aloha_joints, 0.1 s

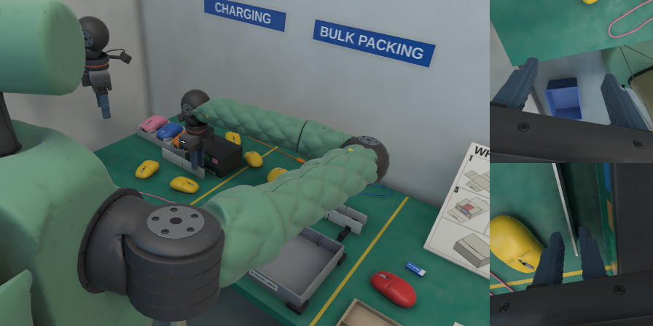R joints 82 27 -88 109 -98 90 -171, 682 33 48, 0 0 -100, 95 -30 0, 18. L joints 85 62 -67 131 100 -106 27, 568 267 245, 0 0 -100, -68 -73 0, 70. Torso joints 580. Base. Camera -251 -452 750, 79 27 -55, 35 -93 4
[1.487, 1.074, -1.175, 2.278, 1.743, -1.843, 0.472, 0.64, 1.433, 0.479, -1.538, 1.905, -1.707, 1.575, -2.987, 0.16, 0.580, 0.000, 0.000, 0.000]

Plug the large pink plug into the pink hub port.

[1.480, 1.076, -1.179, 2.281, 1.734, -1.837, 0.471, 0.64, 1.420, 0.478, -1.553, 1.900, -1.724, 1.560, -2.988, 0.19, 0.585, 0.000, 0.000, 0.000]
